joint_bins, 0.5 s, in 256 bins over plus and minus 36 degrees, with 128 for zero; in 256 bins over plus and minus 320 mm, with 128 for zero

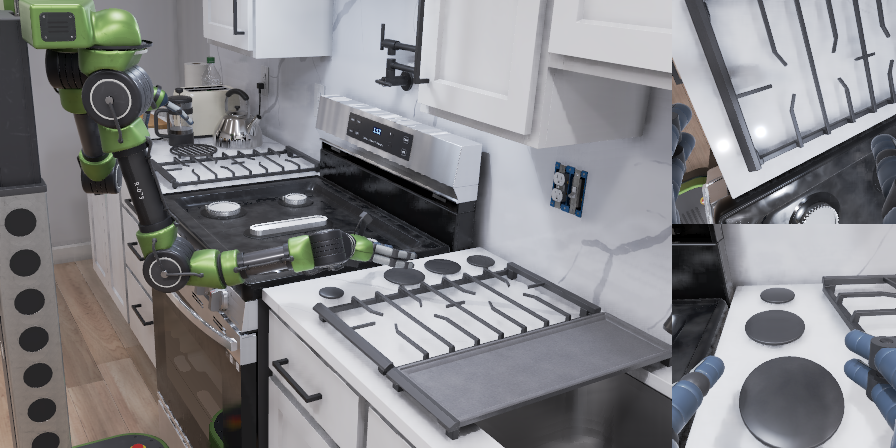R joints 29 8 97 67 -71 28, 677 -378 62, 96 -10 -27, -7 -99 10, 88, tips 0 -54 146, 12 52 147, -12 52 147. L joints 64 21 120 59 -100 124, 421 599 181, 43 15 -89, 86 -37 35, 126, tips 0 75 145, 12 -74 147, -12 -74 147. Torso joints 620. Base. Camera -272 -1754 725, 46 82 -34, 88 -48 3

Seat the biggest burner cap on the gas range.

128 129 121 127 132 120 180 128 128 128 128 128 128 128 128 128 128 128 128 128 128 128 255 128 128 128 128 128 128 128 128 128 128 128 128 128
